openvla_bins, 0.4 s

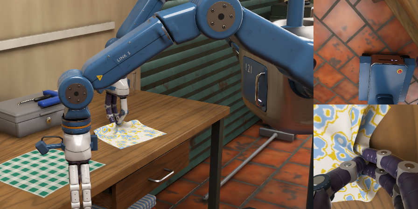R -134 49 1656, -6 94 33, -66 -28 69, 0, tips 0 -9 146, 12 4 147, -12 3 148. L -166 193 1066, -1 96 29, -22 -29 93, 126, tips 0 75 145, 12 -74 147, -12 -74 147. Camera 567, 1 -96 -29

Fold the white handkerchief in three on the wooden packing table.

138 118 113 138 126 137 1 128 128 128 128 128 128 128 128 128 128 128 128 128 128 128 255 128 128 128 128 128 128 128 128 128
